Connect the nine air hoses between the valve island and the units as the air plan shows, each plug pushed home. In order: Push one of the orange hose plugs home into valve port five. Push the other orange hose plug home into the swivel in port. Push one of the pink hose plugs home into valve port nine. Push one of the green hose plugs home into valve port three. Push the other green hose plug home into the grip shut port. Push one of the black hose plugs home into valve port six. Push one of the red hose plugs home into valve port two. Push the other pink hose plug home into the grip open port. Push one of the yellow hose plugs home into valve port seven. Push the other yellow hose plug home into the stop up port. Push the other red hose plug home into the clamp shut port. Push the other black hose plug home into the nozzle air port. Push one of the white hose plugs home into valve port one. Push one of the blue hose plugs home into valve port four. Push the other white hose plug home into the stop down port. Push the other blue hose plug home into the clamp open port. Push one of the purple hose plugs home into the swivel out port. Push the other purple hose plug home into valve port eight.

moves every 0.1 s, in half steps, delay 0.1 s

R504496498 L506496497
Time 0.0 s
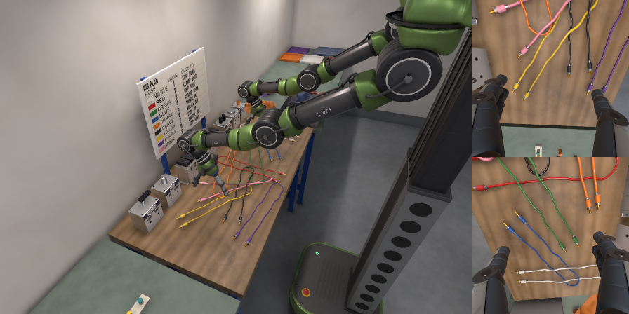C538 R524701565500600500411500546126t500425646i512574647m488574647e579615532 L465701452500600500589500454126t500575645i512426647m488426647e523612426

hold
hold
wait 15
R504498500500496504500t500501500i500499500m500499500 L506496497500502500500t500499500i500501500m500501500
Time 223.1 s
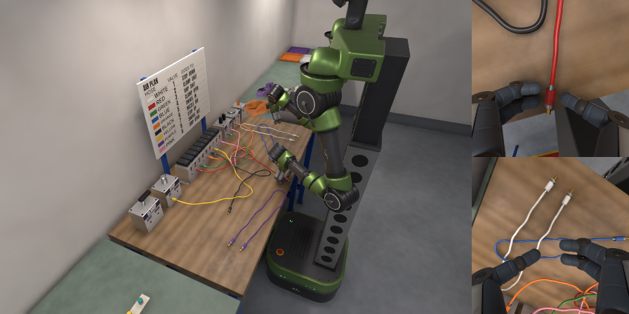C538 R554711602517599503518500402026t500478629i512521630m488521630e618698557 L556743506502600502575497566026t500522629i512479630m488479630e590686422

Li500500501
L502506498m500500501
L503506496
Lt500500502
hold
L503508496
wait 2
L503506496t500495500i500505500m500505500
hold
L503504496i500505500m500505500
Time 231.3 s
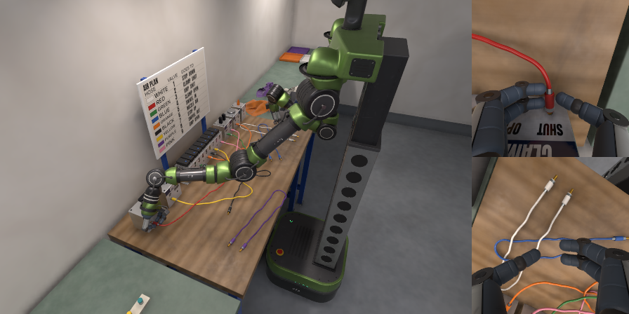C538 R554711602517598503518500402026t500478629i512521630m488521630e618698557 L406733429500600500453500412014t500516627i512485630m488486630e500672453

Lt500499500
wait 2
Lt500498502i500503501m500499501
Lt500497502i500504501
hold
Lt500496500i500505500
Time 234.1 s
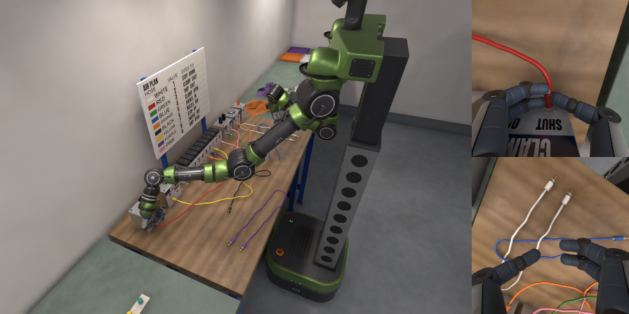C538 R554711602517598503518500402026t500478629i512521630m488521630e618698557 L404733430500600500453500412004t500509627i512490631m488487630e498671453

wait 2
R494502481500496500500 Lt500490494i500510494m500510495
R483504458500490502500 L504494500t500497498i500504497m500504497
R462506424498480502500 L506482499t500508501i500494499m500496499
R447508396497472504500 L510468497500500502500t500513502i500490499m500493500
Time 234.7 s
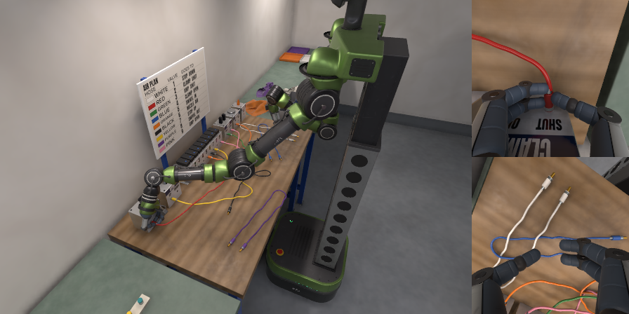C538 R552711598517599504521500402026t500478629i512521630m488521630e618698557 L404733430500600500453500412005t500510627i512489631m488486630e498671453

R436510373495466505500 L525448489498496500500t500513502i500490499m500492501
R434510359495464505500 L543438477498492500500t500508502
R431512349497462506500 L578446460497486494500t500503501i500497501
R431512345497462506500 L608462444499482492500m500499500
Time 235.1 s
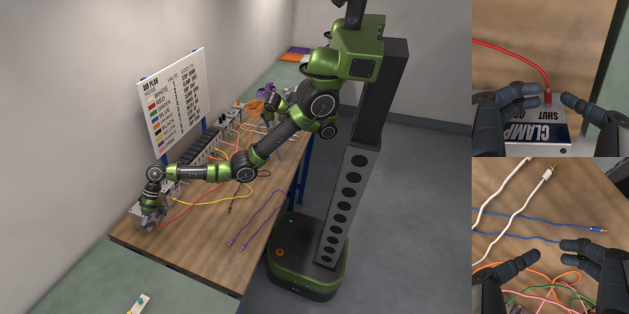C538 R542713578514599505538499407026t500478629i512521630m488521630e617698559 L408725427500600499455499411027t500523629i512479630m488479631e501673453

R430512341497464508500 L633478433499480490500t500499500
R428512340497464508500 L646486428499478490500
R428512340495464507500 L652490425499476492500
R428512340495464507500 L656492424499476492500
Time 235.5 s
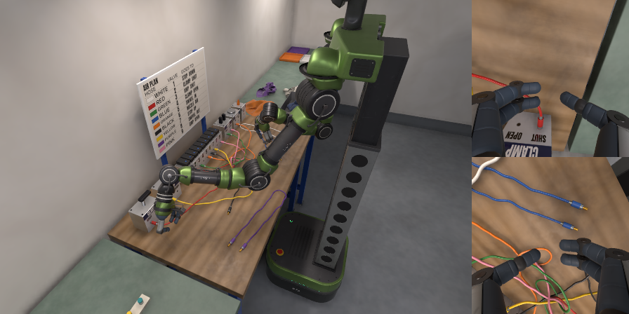C538 R530715554509599507556501417026t500478629i512521630m488521630e610698559 L428722417504600499465500406026t500522630i512479631m488479631e513682450

R428512342495464507500 L658492422499476494500
R428510344497464506500 L658492422499476494500
R429510346497462506500 L658490422499476494500
R429510346497462504500 L658490424499476492500
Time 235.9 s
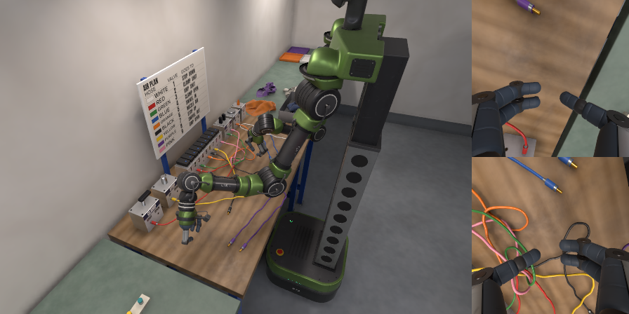C538 R518717529505600508571502430026t500478629i512521630m488521630e598697552 L452720404507600499478501403026t500522630i512479631m488479631e529690448

R428510344495462505500 L658492424499476492500
R426510344495462505500 L658492424499474492500
R426510344495462505500 L656492422499476492500
R424510344495462505500 L653492421499476492500
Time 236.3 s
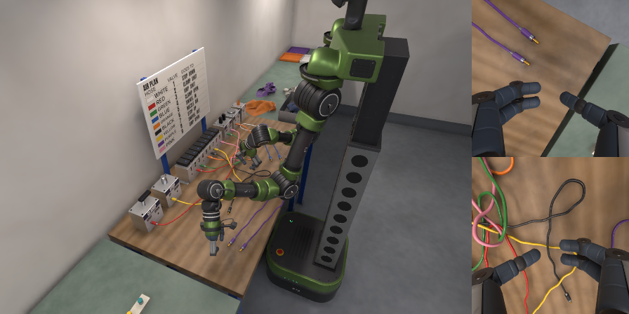C538 R506719504502600507584502446026t500478629i512521630m488521630e586693541 L477719392510600500491501400026t500522630i512479631m488479631e542695448

R425510346493464505500 L653492421499476492500
R427510348493464505500 L653492421499474492500
R430512353491464507500 L652492423499474490500
R437516363489466507500 L647492430497474490500
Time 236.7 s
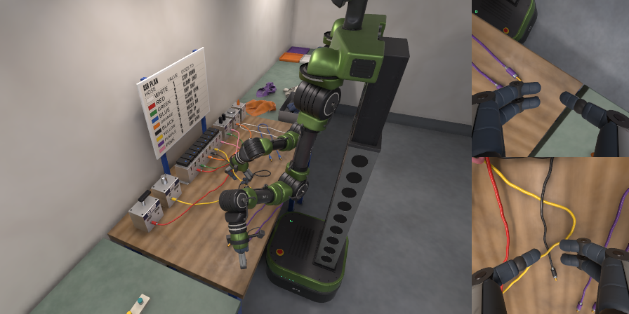C538 R494721479499600505593503464026t500478629i512521630m488521630e575685528 L501718380513599502504502400026t500522630i512479631m488479631e552697449

R450530391491474505500 L624492442497478492500
R464544424492480503500 L594494458497484494500
R481550458 L557494475
R490544483 L529498488
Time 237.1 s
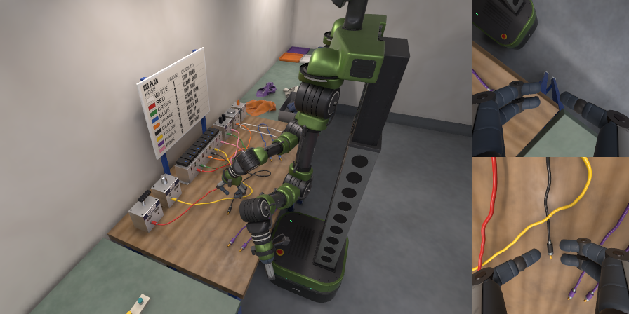C538 R486726462497600501597503477026t500478629i512521630m488521630e568676518 L520717371516599503516500401026t500522630i512479631m488479631e556697449

R496530497
hold
R500504502500500500500
hold
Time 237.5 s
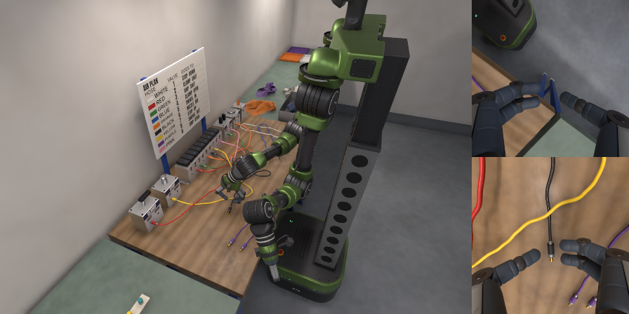C538 R485731461496600500598504479026t500478629i512521630m488521630e567675517 L522717370517598503517500401026t500522630i512479631m488479631e557697449

L502498500
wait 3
R500496502 L502498502
hold
R500496502
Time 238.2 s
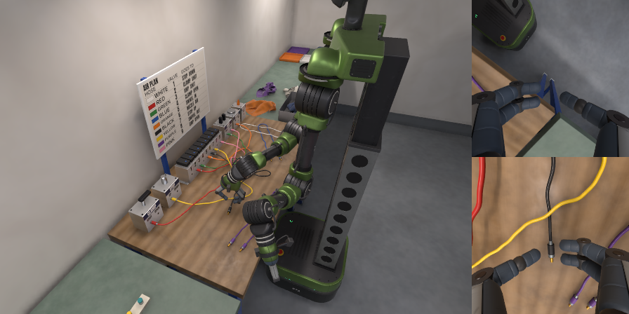C538 R485731461497600500598503479026t500478629i512521630m488521630e567675517 L522717369517598503517500401026t500522630i512479631m488479631e557697449

hold
L502498502
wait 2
R499520490500502502500
R495542478500506502500
R494556470
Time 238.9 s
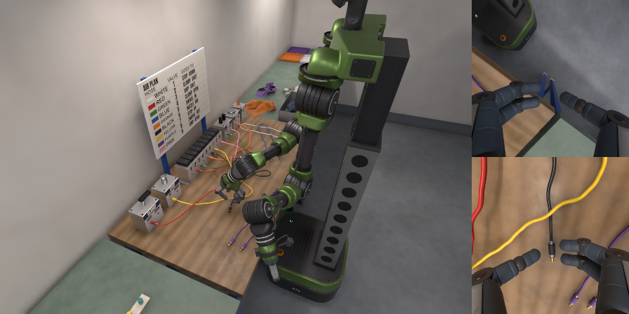C538 R485732461497600500598503479026t500478629i512521630m488521630e566674516 L522717370517598503517500401026t500522630i512479631m488479631e557697449

R496556470500506500500
R497548478
R501536488 L502498502
R503522496
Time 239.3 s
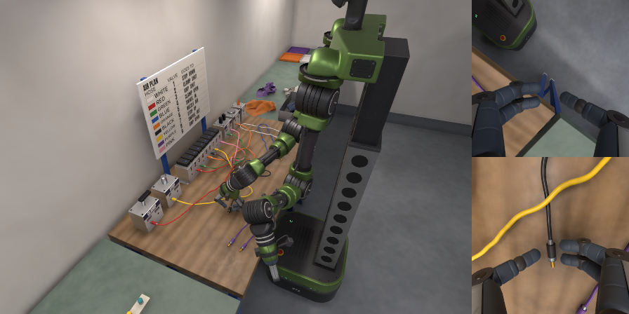C538 R484741456496600501597504476026t500478629i512521630m488521630e563668511 L522717369517598503517500401026t500522630i512479631m488479631e557697449

R504510500
hold
Rt500500501i500501501m500500501
hold
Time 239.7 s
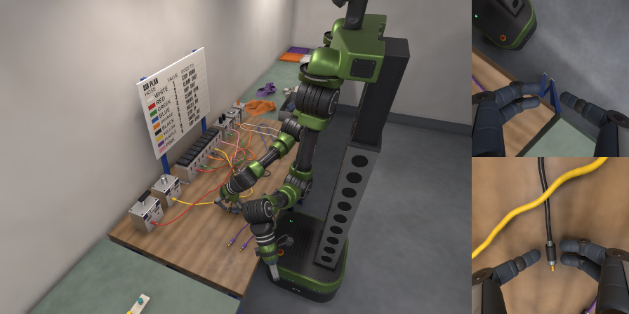C538 R483743455496600500597504475026t500478629i512520630m488521630e562666510 L522717370517598503517500401026t500522630i512479631m488479631e557697449

hold
Rt500504501i500496501m500496501
hold
R504504501t500504500i500495500m500495500
Rt500505500i500495500m500495500
Ri500495500m500495500
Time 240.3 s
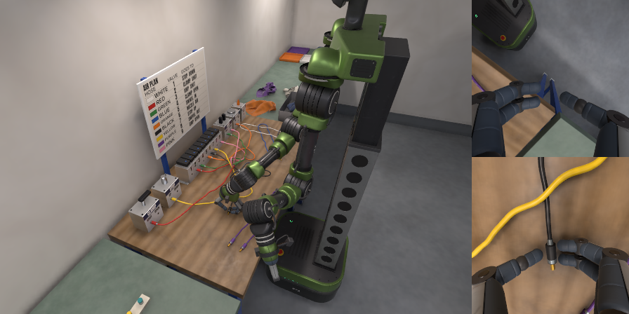C538 R483743455496600500597504475019t500481629i512517630m488517630e561666510 L522717370517598503517500401026t500522630i512479631m488479631e557697449

Rt500504500i500495500m500495500
Rt500504501i500496501m500495501
Rt500499500i500500501m500501500
R506496503500500500500t500505497i500497498m500497498
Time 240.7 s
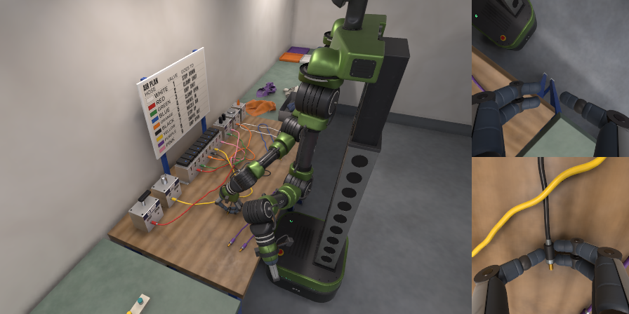C538 R483743455496600500597504475010t500485629i512513631m488512631e561666510 L522717370517598503517500401026t500522630i512479631m488479631e557697449

R507482505498500502500t500510493i500493495m500493495
R506450503t500514491i500490494m500490494
R502410500499504504500 L502498502
R506392513500508504500t500512493i500490495m500490495
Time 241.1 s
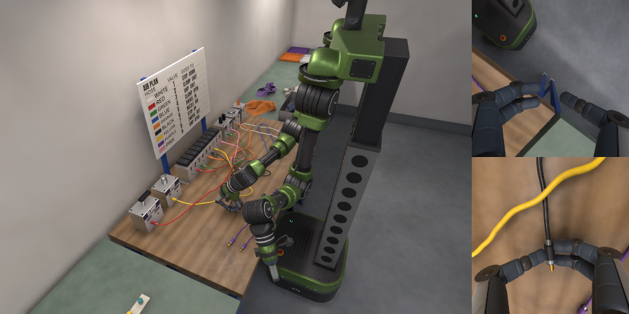C538 R483739455495600500597505475008t500487627i512512630m488512629e563669511 L522717370517598503517500401026t500522630i512479631m488479631e557697449

R509396541502514502500
R516424583504522498500
R521454620503528496500
R526478650503534494500
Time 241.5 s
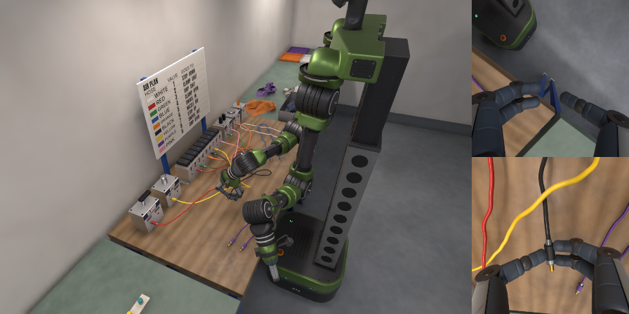C538 R485724462494600501594506467008t500487627i512512630m488512629e566673515 L522717370517598503517500401026t500522630i512479631m488479631e557697449

R529492668503536494500
R531496673501538496500
R533498673500540496500
R535498673500540498500
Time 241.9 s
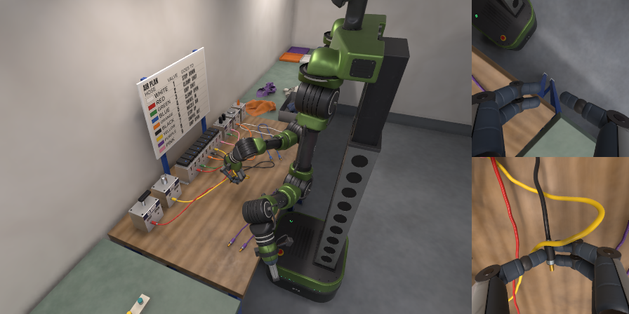C538 R489722488497600502586504450007t500487627i512512630m488512629e572683528 L522717370517598503517500401026t500522630i512479631m488479631e557697449

R535498673500542498500
R538500675500542500500
R540500676500542500500
R540502676500542500500
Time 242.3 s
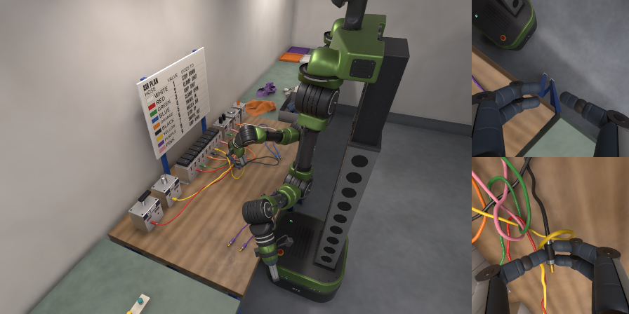C538 R494722515498600501573502431006t500488627i512511630m488512630e579690541 L522717370517598503517500401026t500522630i512479631m488479631e557697449

R538500675500540500500
R535500673500540500500t500505498i500494498m500493497
R538500677502542498500t500505499m500492497
R535498671502542500500i500495499
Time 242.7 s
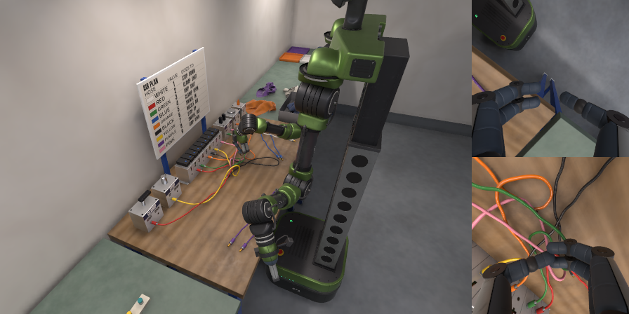C538 R499722543498600501556502417000t500497622i512503626m488504626e587694551 L522717370517598503517500401026t500522630i512479631m488479631e557697449

R501498496500498500500t500495507i500501504m500502504
Rt500498507m500501504
Rt500499502i500499501m500499501
Rt500507495i500493496m500493496
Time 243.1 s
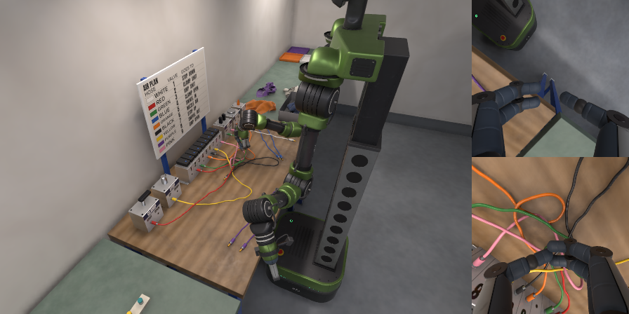C538 R500722548498600501552501415000t500495628i512505630m488505630e589695554 L522717370517598503517500401026t500522630i512479631m488479631e556697449

Rt500512491i500489493m500489493
R502500500
R503502494498498500500t500505496i500495497m500495497
R506502481500494500500t500492501i500508500m500507500
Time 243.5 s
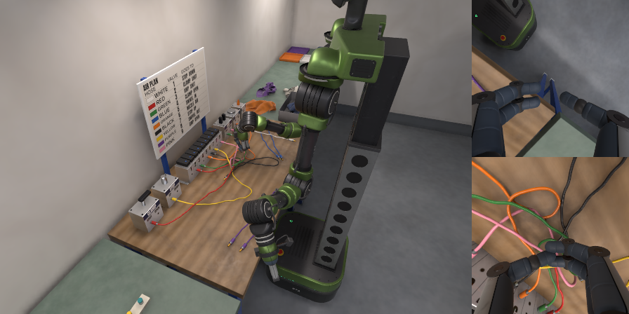C538 R500722546498600501554502416000t500499625i512502629m488502629e588695553 L522717370517598503517500401026t500522630i512479631m488479631e556697449

R511504460500486500500t500482504i500518502m500518502
R515508442500480498500
R517508440498478498500t500484503i500515502m500516502
R516508448498482498500
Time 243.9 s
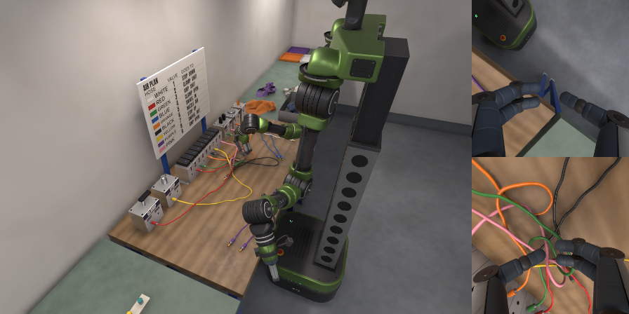C538 R501723540499600501560501420017t500483629i512517630m488517630e589695552 L522717370517598503517500401026t500522630i512479631m488479631e556697449

R512504466498488500500i500505500
hold
hold
R502500498
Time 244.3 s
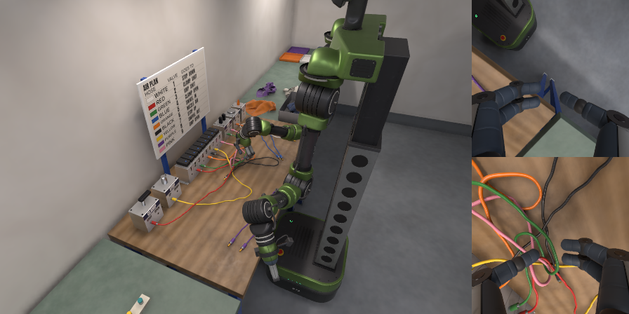C538 R503724534499600500565500424030t500476629i512523631m488523631e590695551 L522717370517598503517500401026t500522630i512479631m488479631e556697449

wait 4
R504498500
hold
hold
hold
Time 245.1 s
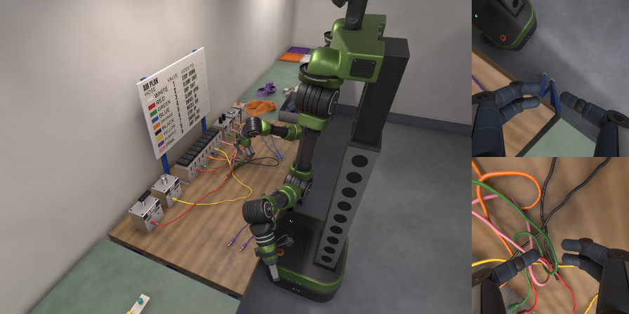C538 R503724534499600500565500424030t500476629i512523631m488523631e590695551 L522717370517598503517500401026t500522630i512479631m488479631e556697449

R511508476500504500500t500501500i500498500m500498500
R518516453500510500500t500505500i500495500m500495500
R520532451500516500500m500495500
R518542466500518500500t500505500i500495500m500495500
R510556487t500505500i500495500m500495500
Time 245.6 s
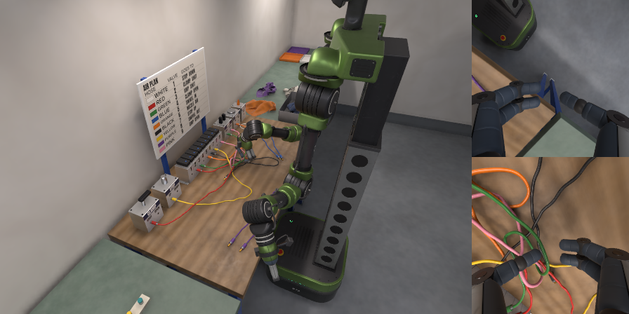C538 R505726528499600500562500422023t500480629i512520631m488520631e591695550 L522717370517598503517500401026t500522630i512479631m488479631e556697449

R502562504t500505500i500495500m500495500
R484552520t500503499i500497499m500497499
R467536530t500502500i500498500m500498500
R458520533t500504498i500497498m500497498
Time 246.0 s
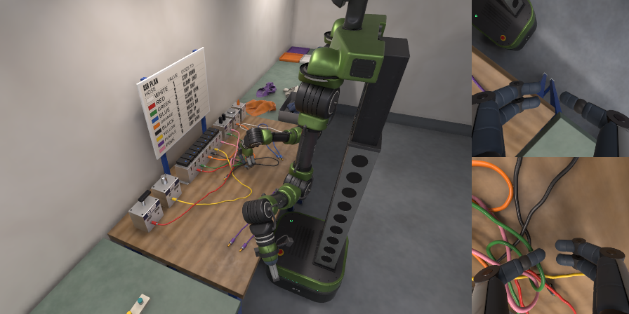C538 R505736527500600500558500418013t500485629i512515631m488514631e592695550 L522717370517598503517500401026t500522630i512479631m488479631e556697449

R459514531500500500500t500499501i500500501m500499500
R473518524t500499501i500500501
R488524514t500497502
R497530506
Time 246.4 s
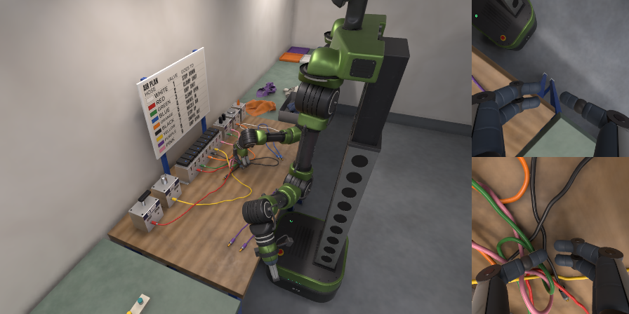C538 R499739532500600500558500418009t500487628i512514631m488513630e588695550 L522717370517598503517500401026t500522630i512479631m488479631e556697449

R500528502t500497502
R502520502
hold
hold
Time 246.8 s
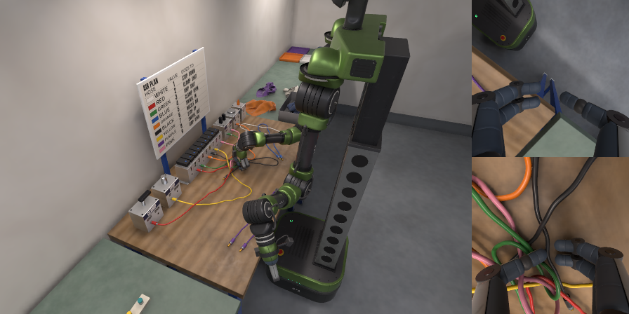C538 R498743533500600500558500418010t500487628i512514631m488513630e588695550 L522717370517598503517500401026t500522630i512479631m488479631e556697449

Rt500496503
Ri500500499
hold
Rt500503502i500495500m500495500
R502504502t500503501
R502502502t500504501m500495500
Rt500504501i500495500m500495500
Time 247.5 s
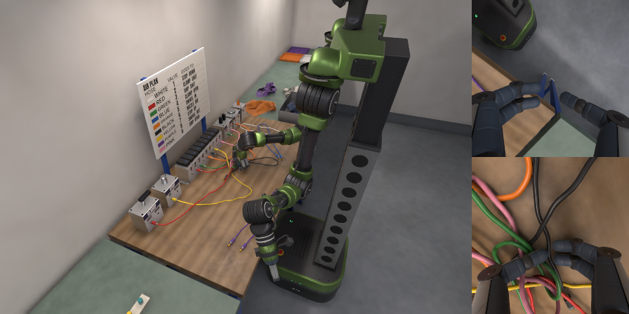C538 R498743533499600500557501418004t500489628i512511631m488510631e588695550 L522717370517598503517500401026t500522630i512479631m488479631e556697449

R508500497i500495500m500495500
R515500492500496500500t500504501i500494500m500495500
R532502482500490500500t500499500i500494499m500494499
R549502470500484498500i500493499m500493499
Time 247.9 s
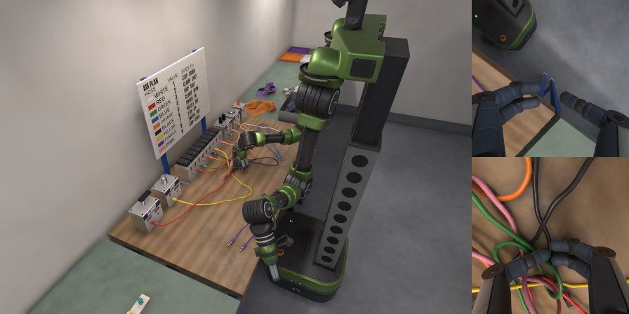C538 R498742533499600500558501418000t500491630i512508632m488507632e588695550 L522717370517598503517500401026t500522630i512479631m488479631e556697449

R564504460500480498500t500502499i500498498m500498498
R573502455500478498500t500505498i500498497m500498497
R577504454500478500500t500508497i500497497m500497497
R577502452498478500500
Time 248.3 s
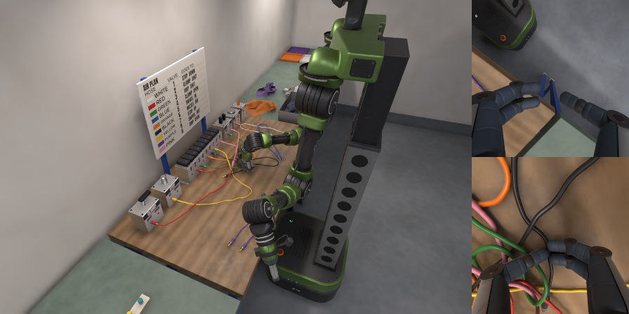C538 R506742527499600500565501424000t500490630i512505631m488506632e595696551 L522717370517598503517500401026t500522630i512479631m488479631e556697449

R577502454498478498500
R577502456498476498500
R580502460500476498500
R582502462500476498500
